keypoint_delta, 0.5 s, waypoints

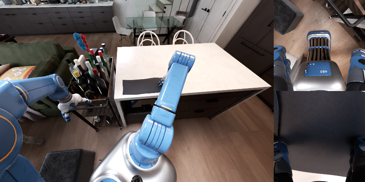R 297 662 606, 3 100 0, -100 3 -9, 115, tips 0 -72 115, 15 74 116, -15 74 116. L -343 489 242, 0 100 0, 64 0 77, 115, tips 0 72 116, 15 -71 117, -15 -71 117. Camera 684, 0 79 61, 100 0 0

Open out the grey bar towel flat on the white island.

R506503501494499498515502500t500501500i500489504m500492503 L500500501
